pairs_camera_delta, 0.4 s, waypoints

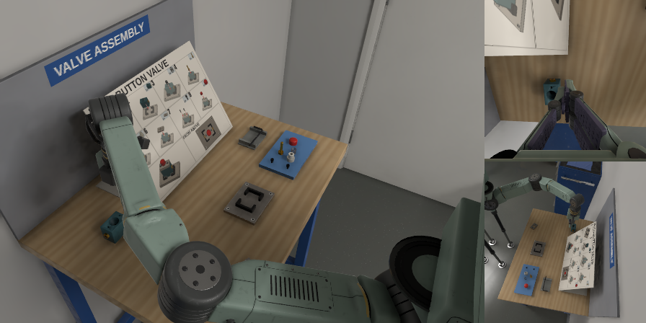R -259 94 889, -5 75 66, 89 34 -31, 0. Base. Camera 1628, 3 -74 -67

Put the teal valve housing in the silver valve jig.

position x=-7 y=+2 z=+0 rotation rx=+0.2 ry=+0.6 rz=-0.4 grip=+1 | base forward=+0 left=+0 turn_left=+0.0
